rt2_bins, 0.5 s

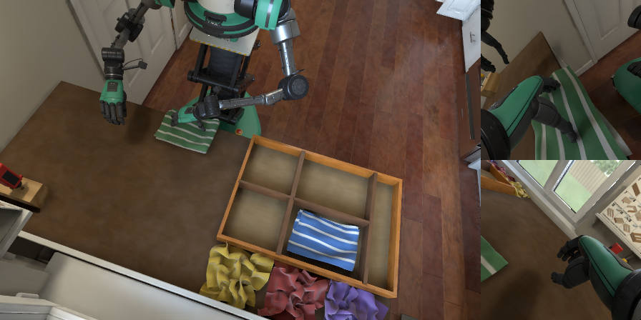R 559 -205 852, 32 12 -94, 88 32 35, 34, tips 15 22 125, 21 72 125, 4 72 125, -13 72 121, -27 74 109. L 432 0 745, 0 -3 -100, 3 100 -3, 96, tips 15 16 120, 21 -106 124, 4 -106 125, -13 -107 122, -28 -104 102. Base. Camera 1065 350 1764, -47 -8 -88, -30 95 7

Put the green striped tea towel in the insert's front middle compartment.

0 128 128 128 128 128 128 164 128 128 128 128 128 128 128 128 128 128 128 128 128 128 128 128 127 152 127 128 135 0 128 126 130 128 128 128 128 127 128 128 128 128 128 128 128 128 128 128
